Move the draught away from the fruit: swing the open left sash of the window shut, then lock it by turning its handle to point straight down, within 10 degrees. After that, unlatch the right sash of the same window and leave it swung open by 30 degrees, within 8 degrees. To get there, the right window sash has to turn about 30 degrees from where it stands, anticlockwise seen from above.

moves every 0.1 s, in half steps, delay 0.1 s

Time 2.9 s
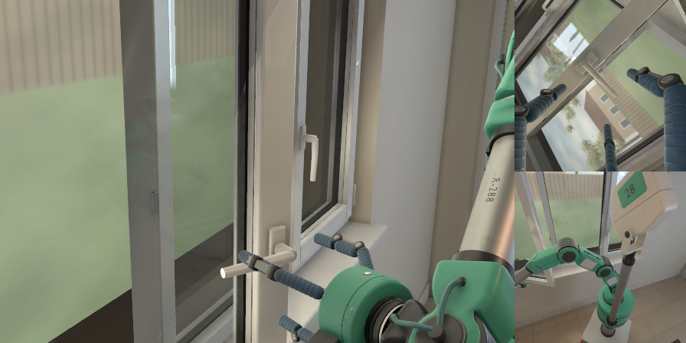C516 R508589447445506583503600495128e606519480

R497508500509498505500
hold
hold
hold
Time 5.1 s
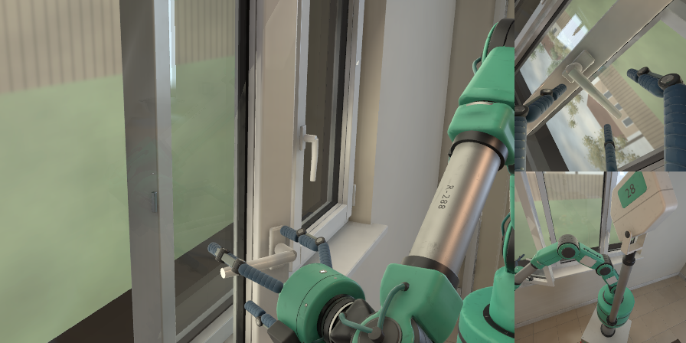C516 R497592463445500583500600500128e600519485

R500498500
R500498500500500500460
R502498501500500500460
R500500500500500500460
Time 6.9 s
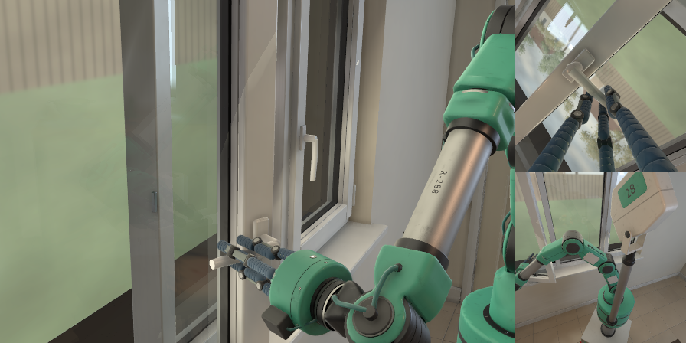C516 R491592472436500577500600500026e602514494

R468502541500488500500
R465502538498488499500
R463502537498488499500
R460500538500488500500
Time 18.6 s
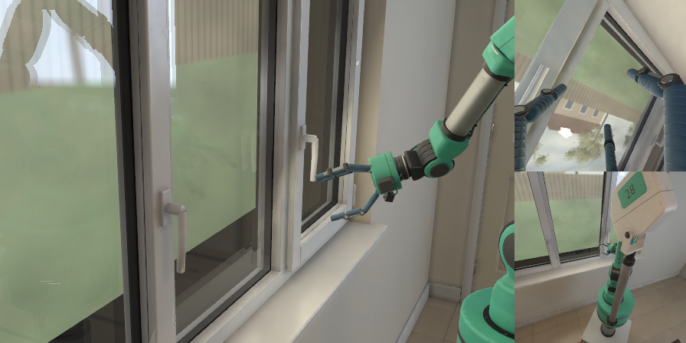C516 R545621639407534513527589462128e651496558

R519476550492524527500
R519476553492524527500
R521474552495524526500
R521476552497524526500
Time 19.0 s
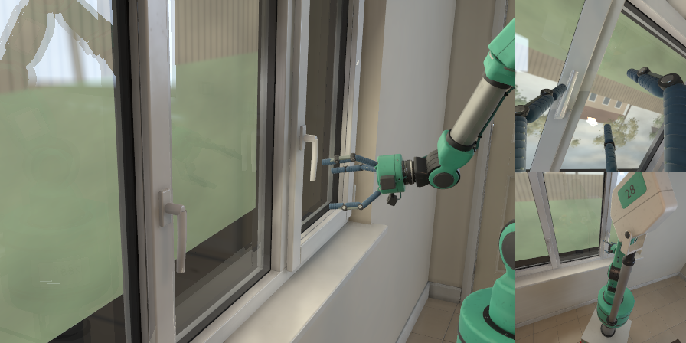C516 R550616650405517528502589454128e649498562

R517480546498522522500
R514484537499520517500
R510486526502516514500
R506490518503510510500
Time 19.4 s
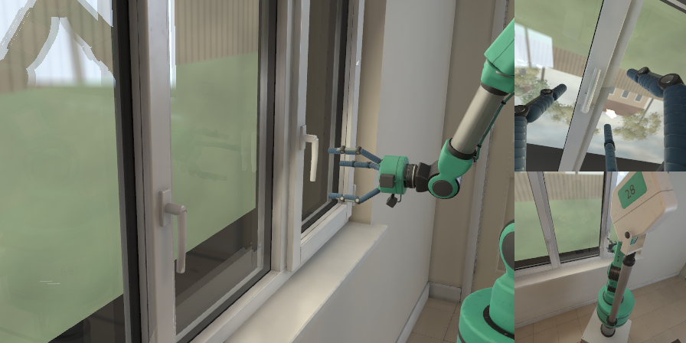C516 R554611659409503541482587454128e648501566

R503496510502506504500
hold
hold
hold
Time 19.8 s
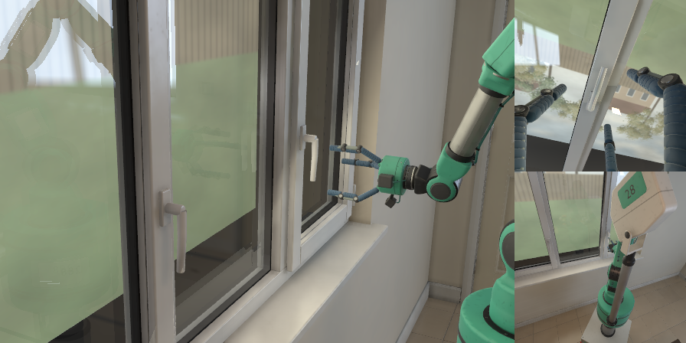C516 R554611661411500545478587456128e647502567

R492500504
R484500508
R475498513
R468498515
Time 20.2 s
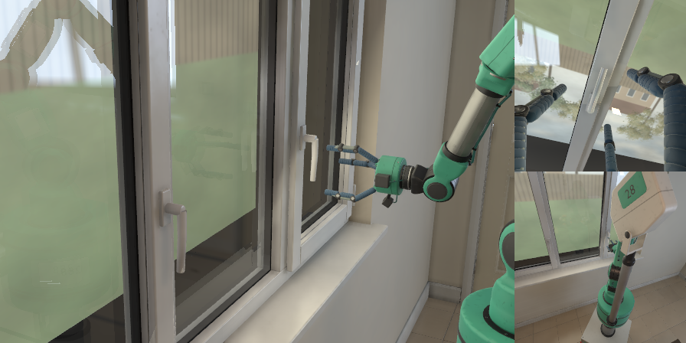C516 R552611663411500545478587456128e646502568

R464500517
R464502520
R465500518
R466498517
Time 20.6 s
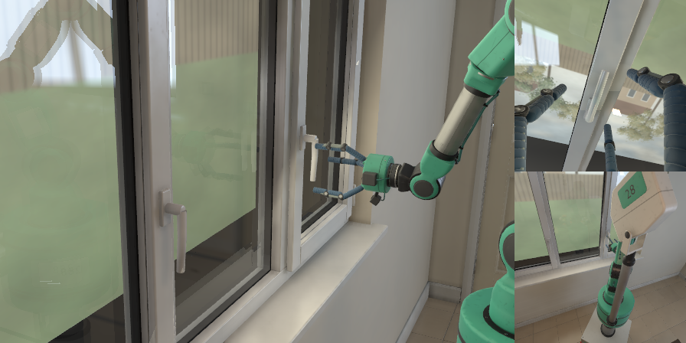C516 R543611667411500545478587456128e642503574

R475500513
R484500508
R492500504
hold
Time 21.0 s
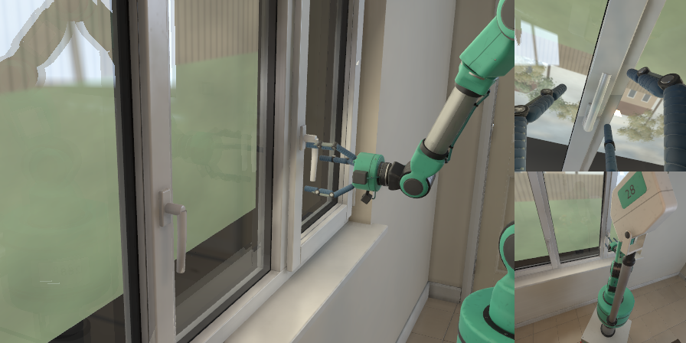C516 R539611669411500545478587456128e640504576

hold
R501500498499500502460
R500500500499500502460
R500500500500500500460
hold
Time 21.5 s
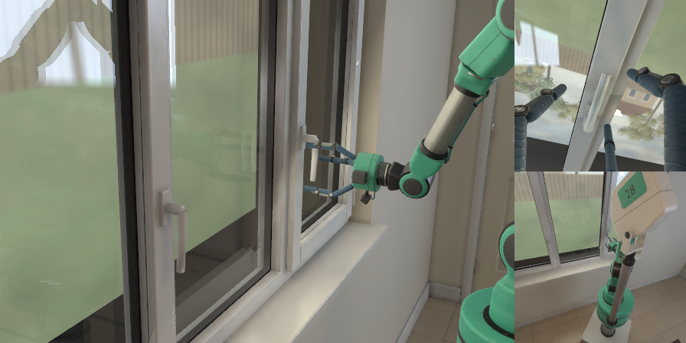C516 R539611669411500545477587455126e640504576

R500500500500500500460
R500500500500500500460
R500500500500500500460e510508485
R500500500500500500460
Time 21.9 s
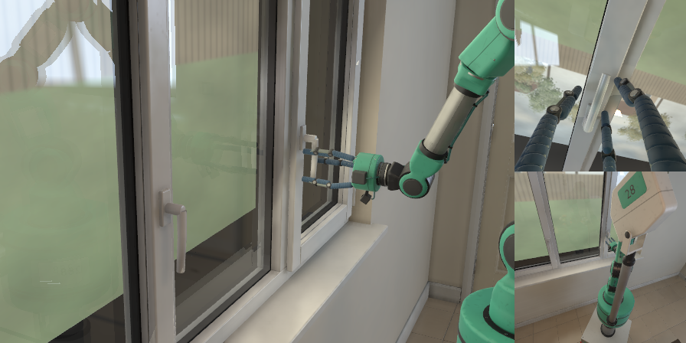C516 R539611669411500545477587455067e640504576

R501500498500500500460
R502498501500500500472
hold
hold
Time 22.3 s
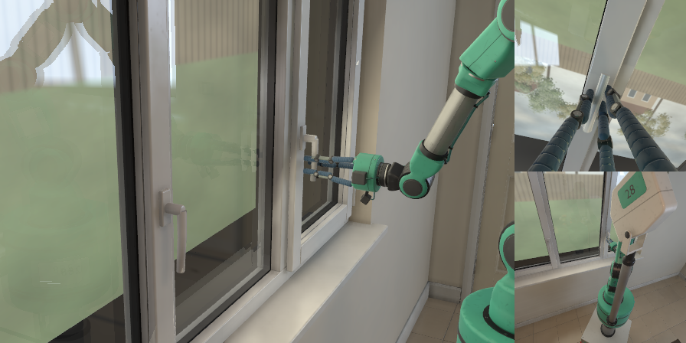C516 R539611669411500545477587455026e640505576

hold
hold
R501498506505500497500
R504498508509500495500
R506498515517500491500
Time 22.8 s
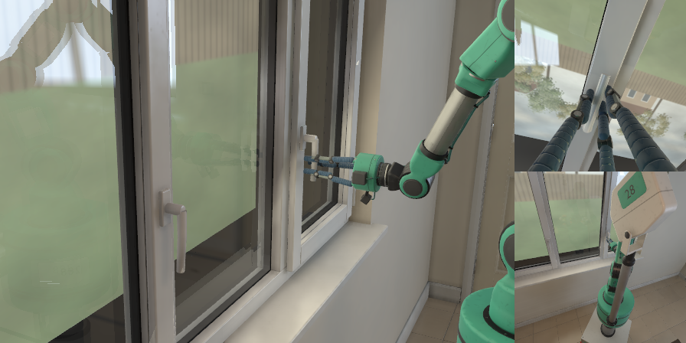C516 R539611669410500545478587456026e640505576

R511498521528502487500
R513496528536502483500
R514494531540502481500
R514492531543502480500
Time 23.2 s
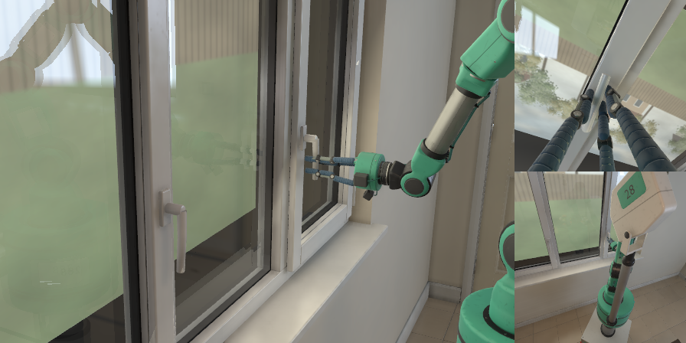C516 R540611671410500544486594470026e641505576

R517490531543502480500
R515488530543504480500
R514486531546504480500
R514482531546502480500
